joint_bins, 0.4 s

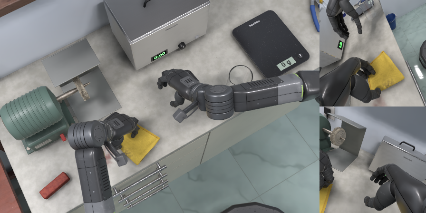R joints 98 13 -88 85 -133 66 -95, 614 72 84, 20 28 -94, 98 0 21, 46, tips 15 16 124, 21 77 126, 4 78 125, -12 78 122, -27 80 110. L joints 74 37 -45 69 84 -94 -46, 574 247 22, -7 12 -99, -31 94 13, 43, tips 15 -21 124, 21 -75 125, 4 -83 125, -13 -75 122, -28 -77 109. Torso joints 237. Camera 244 265 1103, 32 -14 -94, -50 -87 -4

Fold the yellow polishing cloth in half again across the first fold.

128 128 128 128 128 128 128 122 128 128 128 128 128 128 128 128 128 128 128 128 128 128 128 139 118 115 122 114 116 136 87 128 123 127 128 131 127 128 131 127 128 130 128 129 131 128 128
